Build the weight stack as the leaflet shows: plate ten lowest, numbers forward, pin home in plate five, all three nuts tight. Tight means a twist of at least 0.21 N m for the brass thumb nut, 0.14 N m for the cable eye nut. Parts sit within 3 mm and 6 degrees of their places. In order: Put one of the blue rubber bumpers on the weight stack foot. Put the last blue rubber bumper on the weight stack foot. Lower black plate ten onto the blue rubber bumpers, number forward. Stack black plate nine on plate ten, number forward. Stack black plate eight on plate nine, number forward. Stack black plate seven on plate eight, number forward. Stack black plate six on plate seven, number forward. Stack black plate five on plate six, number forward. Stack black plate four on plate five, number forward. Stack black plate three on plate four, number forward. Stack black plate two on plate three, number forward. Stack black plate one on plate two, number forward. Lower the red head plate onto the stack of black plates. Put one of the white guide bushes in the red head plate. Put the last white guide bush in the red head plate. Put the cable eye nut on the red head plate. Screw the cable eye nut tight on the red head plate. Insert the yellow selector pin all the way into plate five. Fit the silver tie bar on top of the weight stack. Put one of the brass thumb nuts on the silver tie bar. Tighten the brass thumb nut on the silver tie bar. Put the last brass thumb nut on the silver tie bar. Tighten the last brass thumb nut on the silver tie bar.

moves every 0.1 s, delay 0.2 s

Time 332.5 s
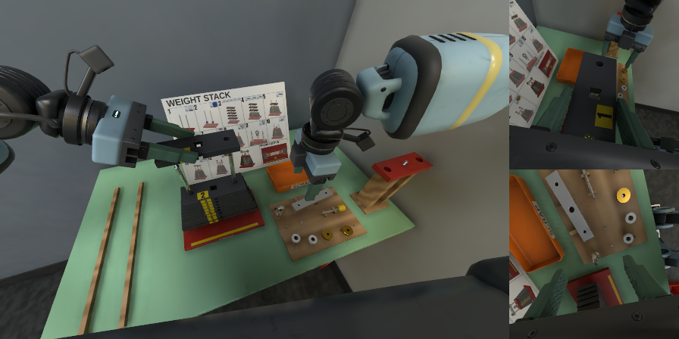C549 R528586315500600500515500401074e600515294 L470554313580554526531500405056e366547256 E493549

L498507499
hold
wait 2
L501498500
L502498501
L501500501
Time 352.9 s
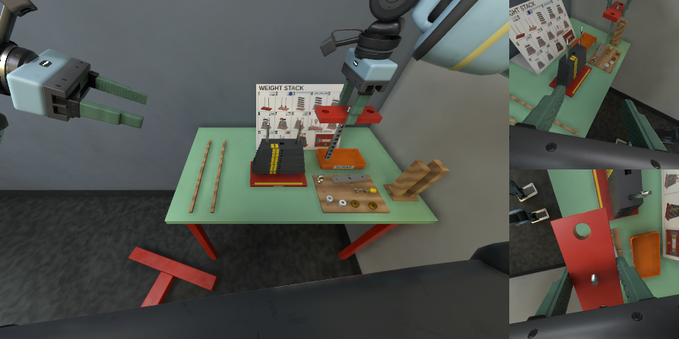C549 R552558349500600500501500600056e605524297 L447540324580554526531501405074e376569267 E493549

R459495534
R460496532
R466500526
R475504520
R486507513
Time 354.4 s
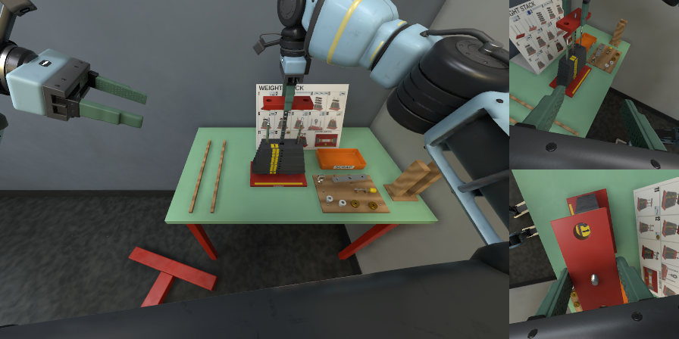C549 R522564374501600500500500600056e562525311 L447540324580554526531501405074e376569267 E493549

R501496499
hold
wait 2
R500505499e504501499
R500513498e507505500
R501518498e509508500
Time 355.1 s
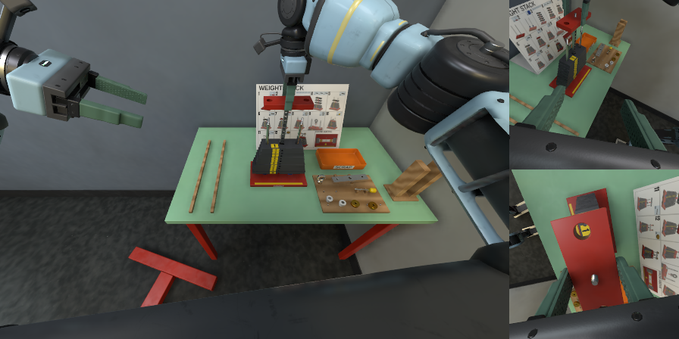C549 R522564374501600500500500600056e563525310 L447540324580554526531501405074e376569267 E493549

R501516499e506507501
R500515499e505510500
R500510499e504506500
R500509499e503504499
R500508499e503504499
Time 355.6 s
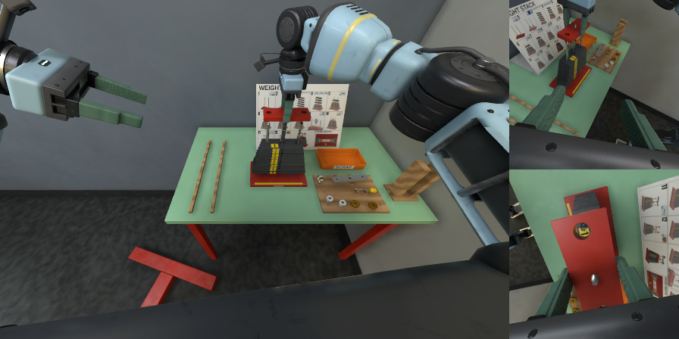C549 R522575373501600500500500600056e566530311 L447540324580554526531501405074e376569266 E493549

R500503499e502502499
R500499499500500500500e500499500
Re499497500
hold
R500499499
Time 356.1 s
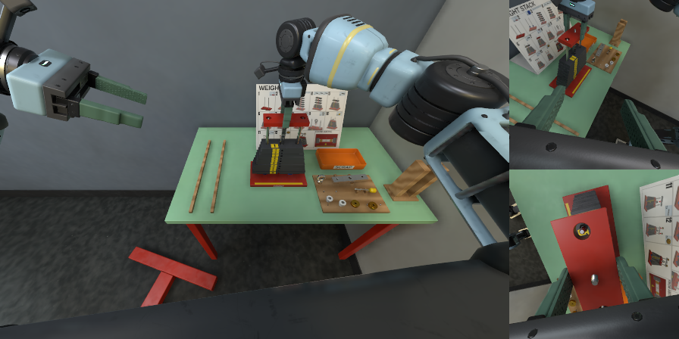C549 R522579373501600500500500600056e567532311 L447540324580554526531501405074e376569267 E493549

R500506499
R500516499
R500522499
R500524499
R500524499500500501500
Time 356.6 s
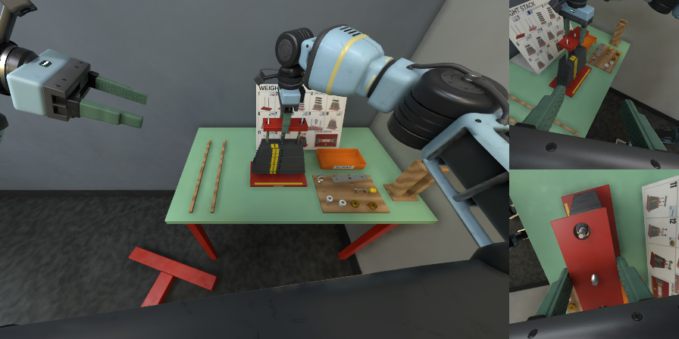C549 R522584373501600500500500600056e568534312 L447541324580554526531501405074e376569267 E493549

R500523500
R500518500e500508501
R499513499e500505500
R500509499e499504501
R500507499e500503500
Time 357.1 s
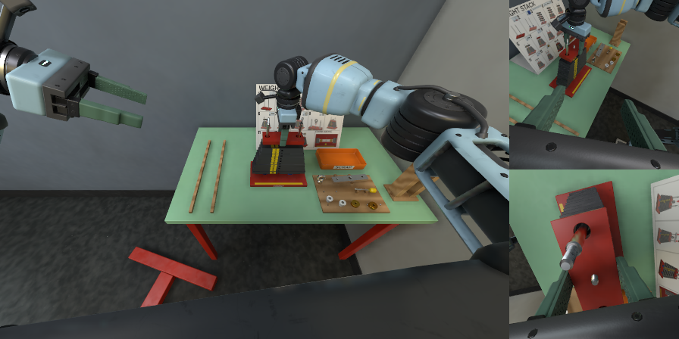C549 R522598373500600500500500600056e569541312 L447540324580554526531501405074e376569266 E493549

R500504499e499502501
R500502499500500500518e499500501
hold
hold
hold
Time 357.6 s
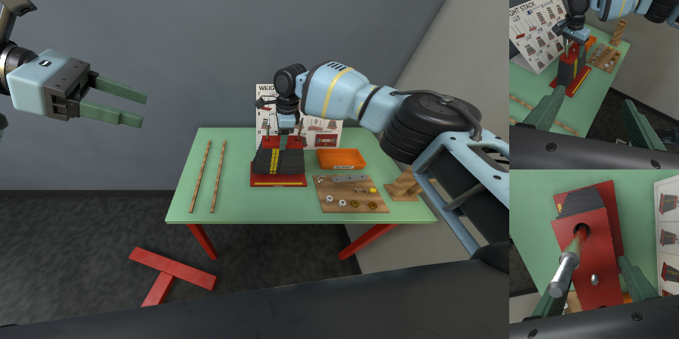C549 R522602373500600500500500600070e569543312 L447540324580554526531501405074e376569267 E493549

hold
hold
hold
R500489499
R502478497500500500461
R509472488500500502500
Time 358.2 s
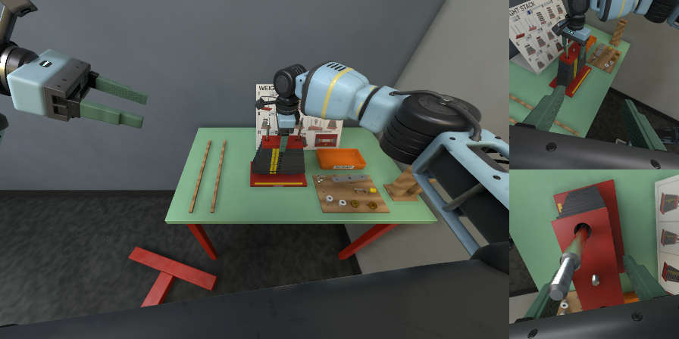C549 R522602373500600500500500600074e569543312 L447541324580554526531501405074e376569267 E493549

R517475478500499504500
R524490469500498507500
R526507464499497509500e560506481
R527517462498496510500e559511476
R527519462499496511500
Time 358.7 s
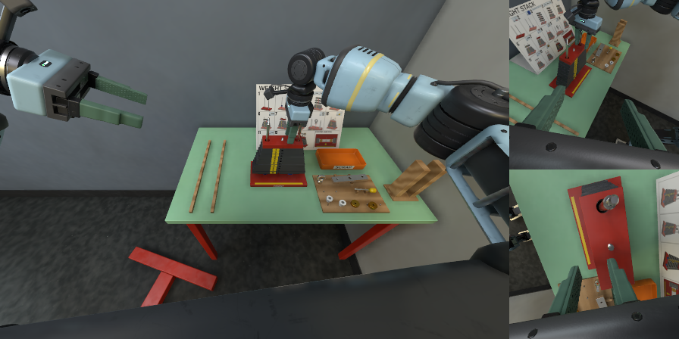C549 R528591365494600501499499600035e586539309 L447541324580554526531501405074e376569267 E493549

R529519464499496512500
R532519467498496513500
R534521471498496513500
R535524476498496512500
R537525484498496511500
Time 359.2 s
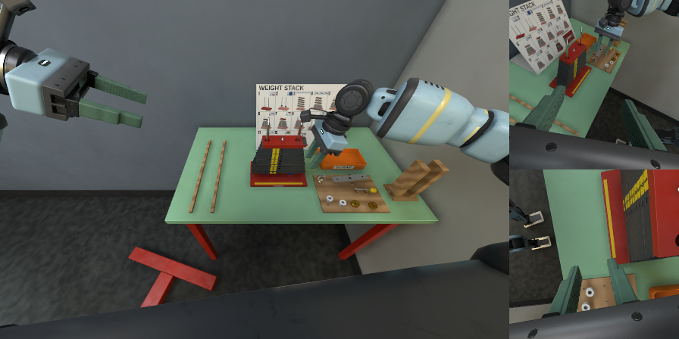C549 R544600345474596498492500600035e615547293 L447540324580554526531501405074e376569267 E493549

R539525492498496510500
R537526498498496509500
R532527500499497508500e508506487
R522525500499499505500
R512521500499499502500
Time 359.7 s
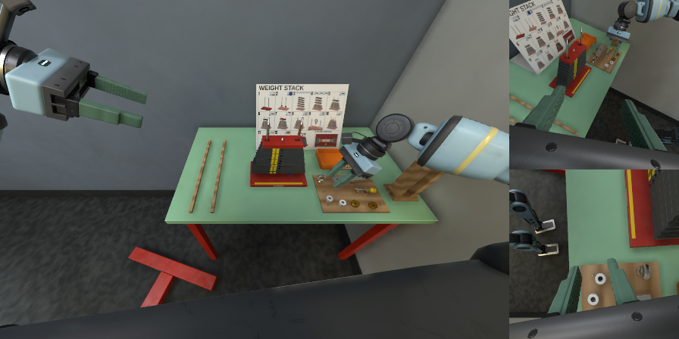C549 R564614338455589493484500599035e629553277 L447540324580554526531501405074e376569267 E493549

R504513500500499501500
hold
hold
hold
hold
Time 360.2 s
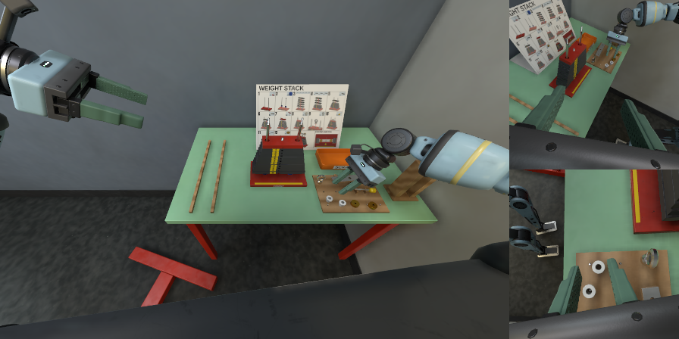C549 R570623338450586491482500598035e630556275 L447541324580554526531501405074e376569267 E493549

hold
hold
R499500501
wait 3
R498513499
R497525498
R496532498
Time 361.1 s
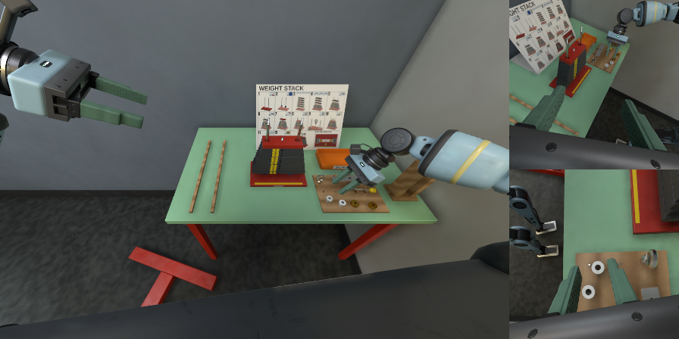C549 R570623338451587491482500598035e629556275 L447541324580554526531501405074e376569267 E493549

R496531500
R496526499
R498518499
R499510499
R500503500
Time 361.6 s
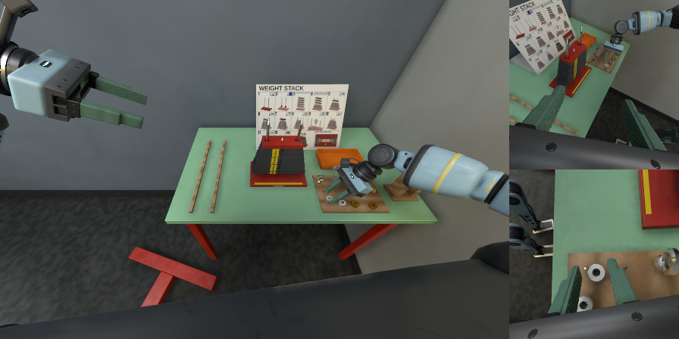C549 R568638337451586491482500598035e627562278 L447541324580554526531501405074e376569267 E493549

hold
R500499500500500500465
R500500500
hold
hold
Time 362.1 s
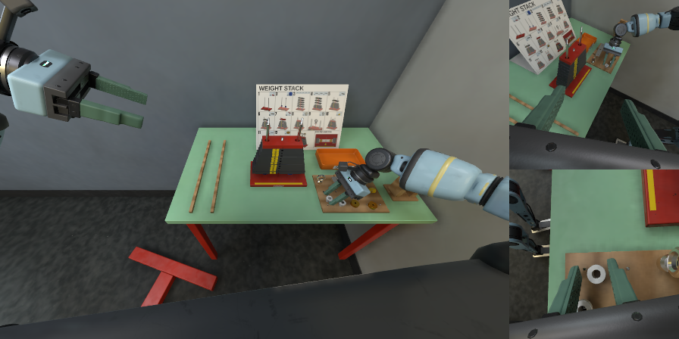C549 R568640337451586491482500598032e626563278 L447541324580554526531501405074e376569267 E493549

R500499500
R499491500
R498481501
R493471501500501500500e504486500
R487466501
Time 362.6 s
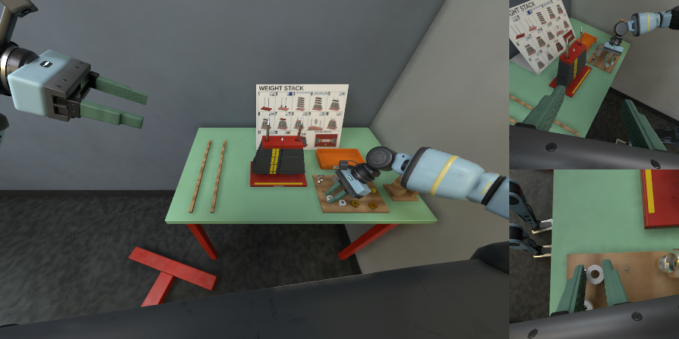C549 R567638337451586491482500598023e626563278 L447541324580554526531501405074e376569267 E493549

R482465501499501500500
R480469502499502500500
R482476502
R487485501500501500500
R493493500
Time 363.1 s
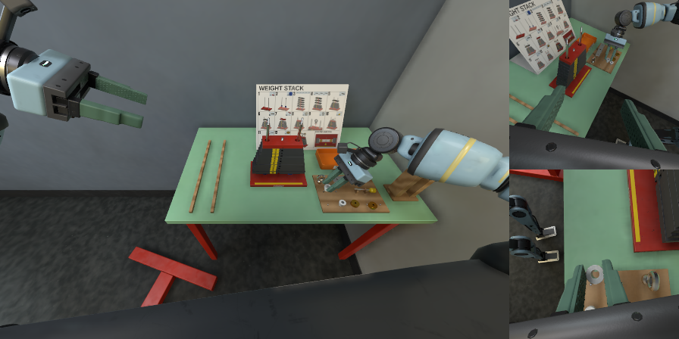C549 R559621338451587492485500599022e627556279 L447541324580554526531501405074e376569267 E493549

hold
hold
hold
R494493506
R487484513500501500500
R480476518500502500500
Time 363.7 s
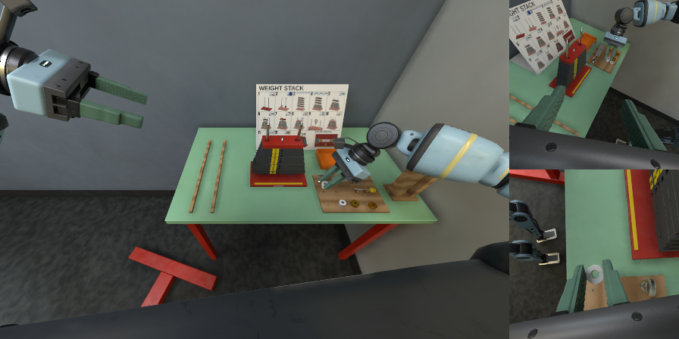C549 R557618338451587492486500599022e627555280 L447541324580554526531501405074e376569267 E493549

R477471520500502500500
R474468521501503500500e482488521
R473467522501503500500e479486522
R471466523500503500500e476487523
R470465524500503500500e473486523
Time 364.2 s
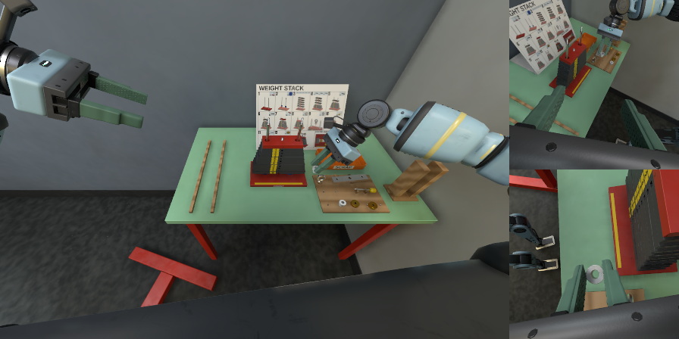C549 R546605347450587494489500599022e619552288 L447540324580554526531501405074e376569267 E493549

R471465524500504500500
R471463524501504500500
R471466522501503500500
R470466522500503500500
R471467522500503500500
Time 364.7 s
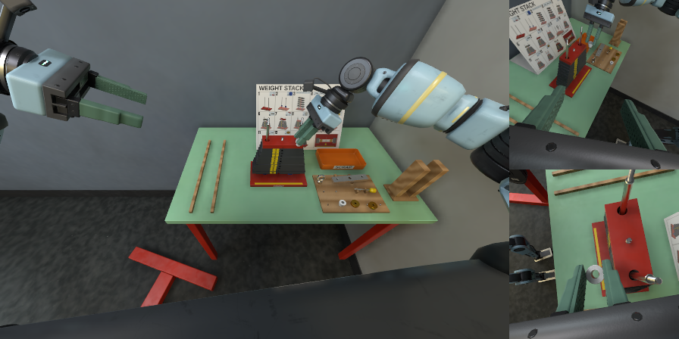C549 R531585360450587497495500600022e604544301 L447540324580554526531501405074e376569267 E493549

R473469521
R479479518501502500500
R485490513
R493497507
hold
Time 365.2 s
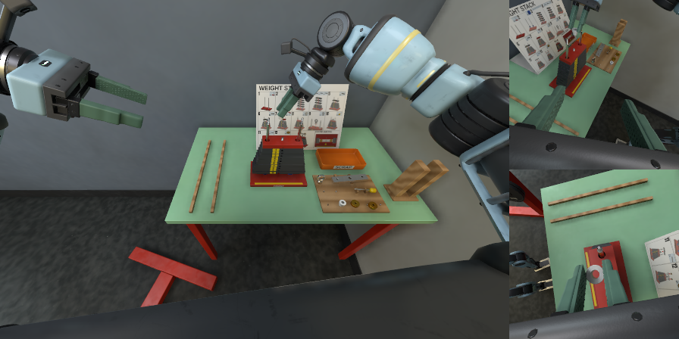C549 R516569372450587500499500600022e586536309 L447540324580554526531501405074e376569267 E493549

hold
R500500500
R499500500
R493500500
R488500500
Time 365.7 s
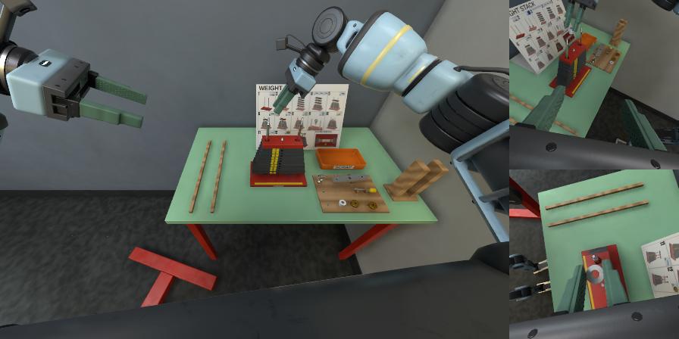C549 R514568374450587500500499600022e582536310 L447540324580554526531501405074e376569267 E493549

R486502500
R487506500e492499502
R492511500
R497514500
R500514500
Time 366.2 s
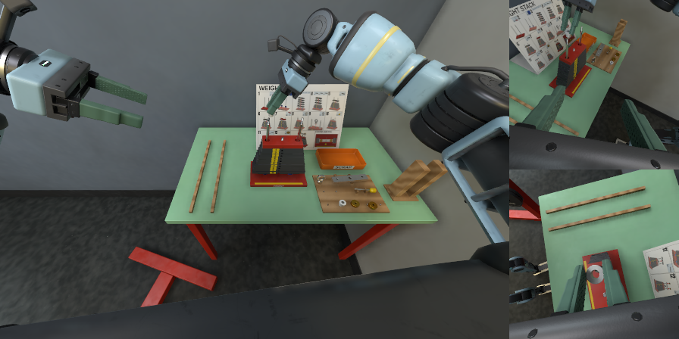C549 R509569374450587500500500600022e579535310 L447540324580554526531501405074e376569267 E493549

R500511501
R500509501
R500509500
R500506500499500500500
hold
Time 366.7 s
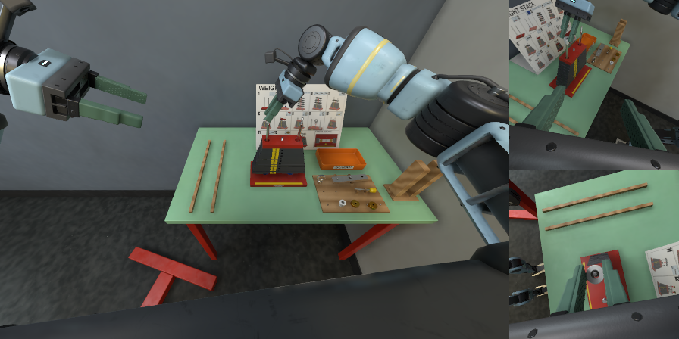C549 R508576374450587500500500600022e579539311 L447540324580554526531501405074e376569267 E493549

hold
hold
R500511500
R499523500501500500500
R499530500
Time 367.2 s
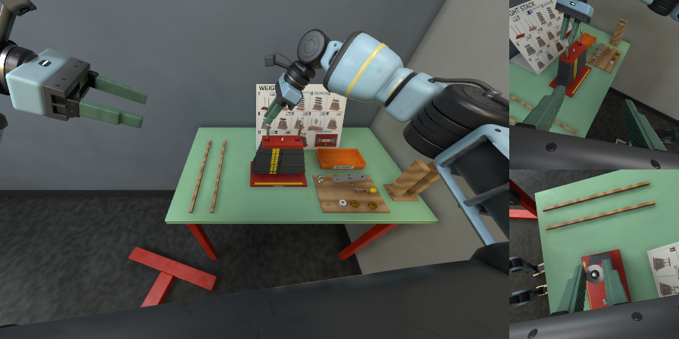C549 R508577374450587499500501600022e578539311 L447540324580554526531501405074e376569267 E493549

R499528500
R500523500
R500516500e501504500
R499512500
R499509500
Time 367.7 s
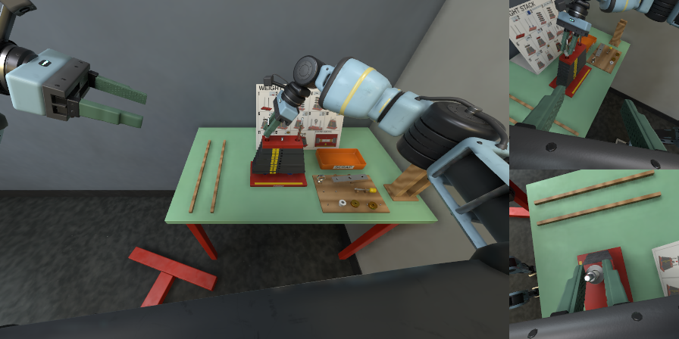C549 R507591374450587500500500600022e579547311 L447540324580554526531501405074e376569267 E493549

R499506500
hold
hold
hold
R500503501
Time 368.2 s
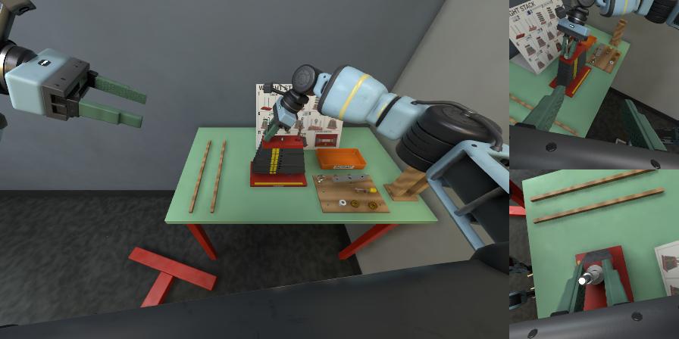C549 R507595374450587500500500600022e579548311 L447540324580554526531501405074e376569267 E493549

R501506501
R501506500
R500502500500500500515
R500501500500500500513
hold
hold
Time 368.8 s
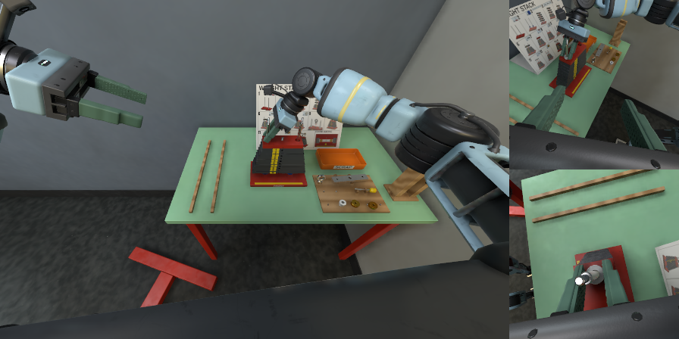C549 R507596374450586500500500600022e579548310 L447540324580554526531501405074e376569267 E493549

hold
hold
hold
hold
hold
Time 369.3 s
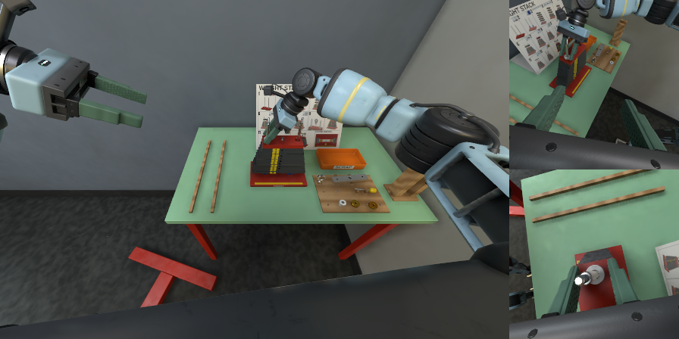C549 R507597374450586500500500600035e580549310 L447540324580554526531501405074e376569267 E493549

hold
R507490500
R514479498
R523471490500498500500
R529472478500495500500
R531480466500492500500
R531491458499490500500e543496481
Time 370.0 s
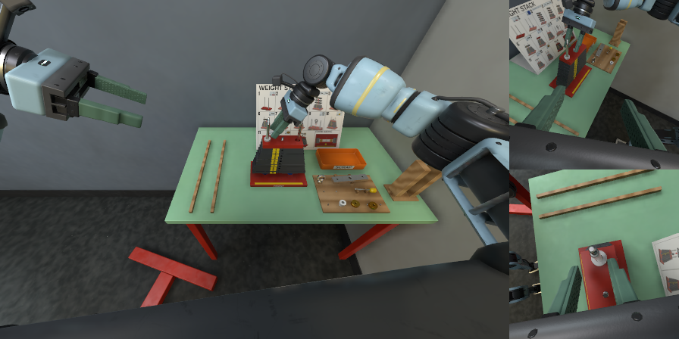C549 R515587370450586499498499600035e585545309 L447540324580554526531501405074e376569267 E493549

R533503458499488500500e542501478
R537512461500487500500e539506477
R541520468499486500500e533510477
R544523475499486500500
R544528479499486500500
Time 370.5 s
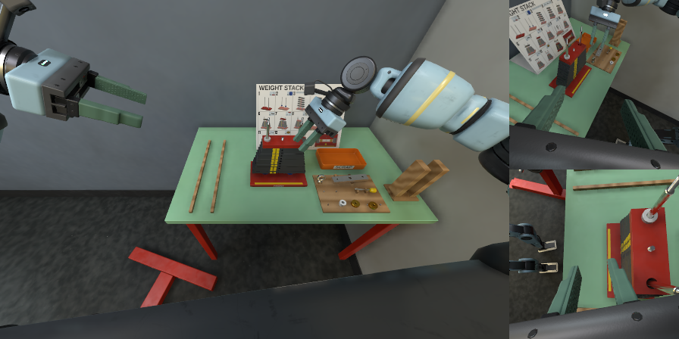C549 R533587350451587490478499597035e608545298 L447540324580554526531501405074e376569267 E493549

R544531481499486500500
R545529486500486500500
R546529489500487499500
R545531490500488499500
R544532490499488500500e509506489
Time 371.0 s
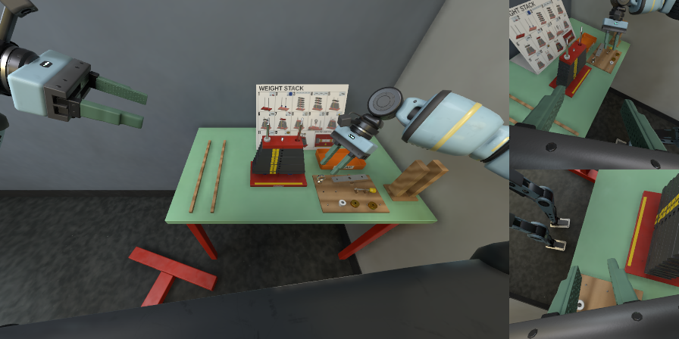C549 R558602340455586477453499588035e621551287 L447541324580554526531501405074e376569267 E493549

R541532491499489500500e507505491
R536531492500491499500
R525527494500494499500
R514521496500497500500
R505512498
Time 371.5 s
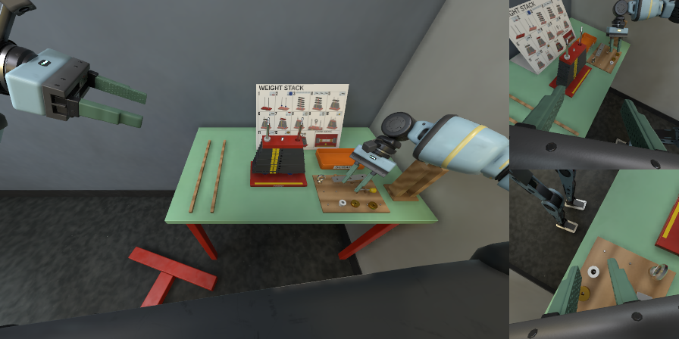C549 R579619335461586468437500578035e625555281 L447540324580554526531501405074e376569267 E493549

R501504499
hold
R500500500
R500502500
R499512498
R497523497
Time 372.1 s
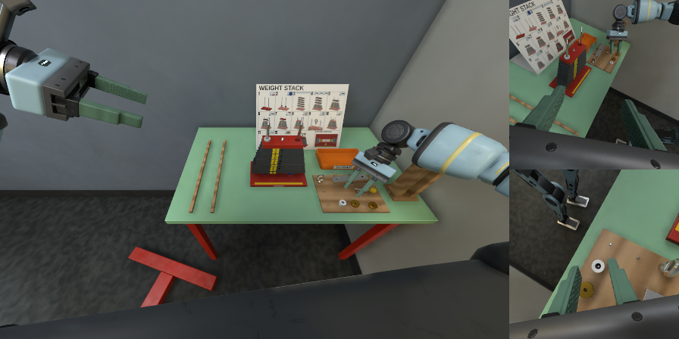C549 R582623334461586468436500577035e626557280 L447540324580554526531501405074e376569267 E493549

R496530497
R497531497
R497526497
R498519498
R498510499
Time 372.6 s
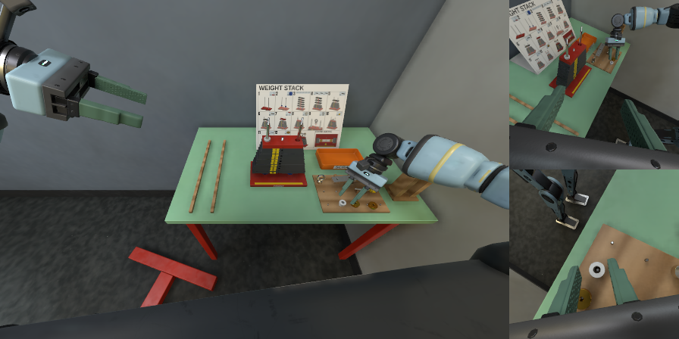C549 R580635333461586468436500577035e624562281 L447540324580554526531501405074e376569267 E493549

hold
hold
R500500500501500500465
hold
hold
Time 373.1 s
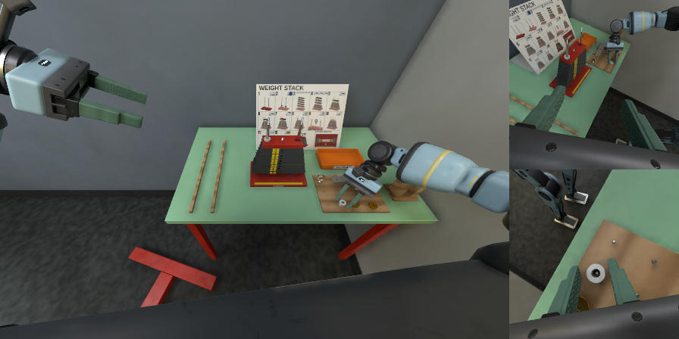C549 R579640332461586468436500577035e623564282 L447540324580554526531501405074e376569267 E493549

hold
R500498500
R500491500
R498482501e503489500
R494472504499502500500
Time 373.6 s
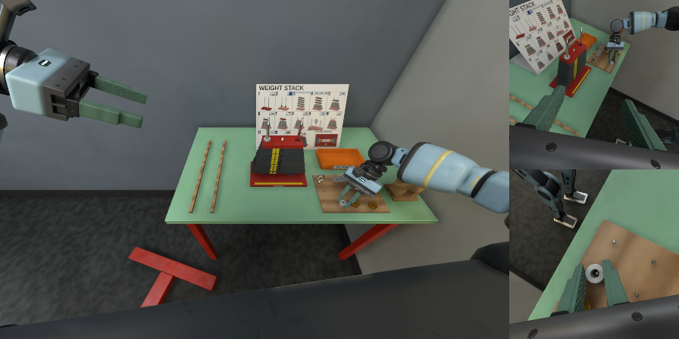C549 R579640332461587468436499577022e623564281 L447540324580554526531501405074e376569267 E493549

R490465508499505500500
R488466512500506500500
R487470516500507500500
R487477514500506500500
R490483511500505500500
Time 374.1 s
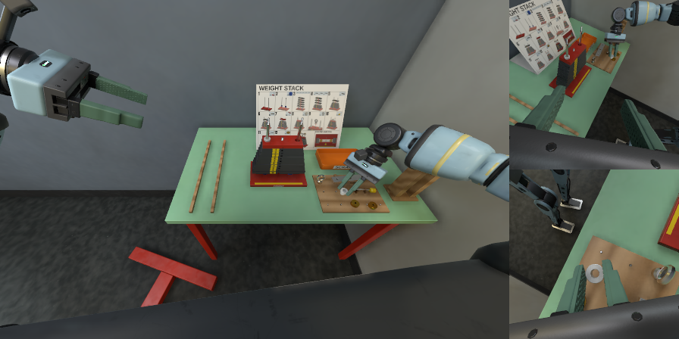C549 R575624336459587471442499581022e624558282 L447541324580554526531501405074e376569267 E493549

R495492505
hold
R500500500
hold
R499498501
R494491505500502500500
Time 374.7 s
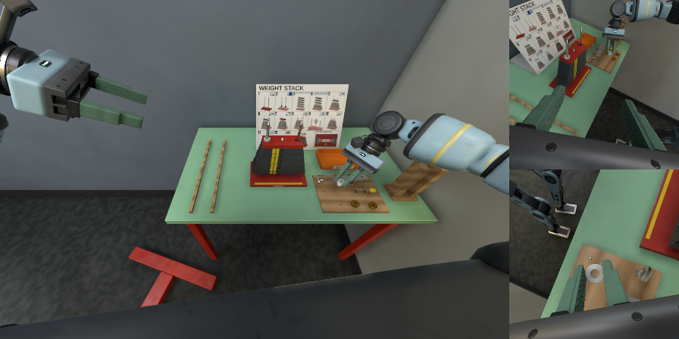C549 R572618340458587473446500584022e623556284 L447541324580554526531501405074e376569267 E493549

R489482511500504500500
R483472518500507500500
R479465523500511500500e489487514
R477462525500513500500e488484514
R477461526500514500500
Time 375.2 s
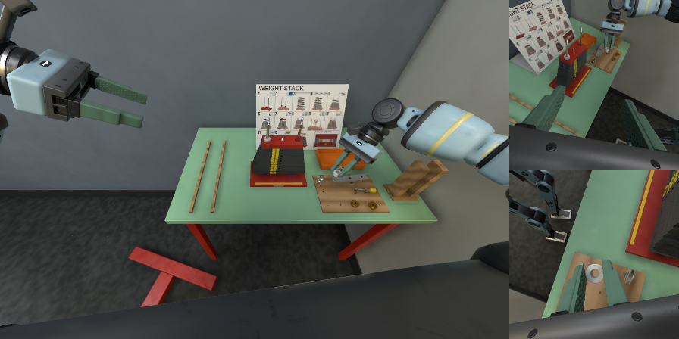C549 R566608346455586477454500589022e620554287 L447540324580554526531501405074e376569267 E493549

R477460526500515500500
R477460526500515500500
R477460526501515500500
R476460527501514500500
R478462525500513500500
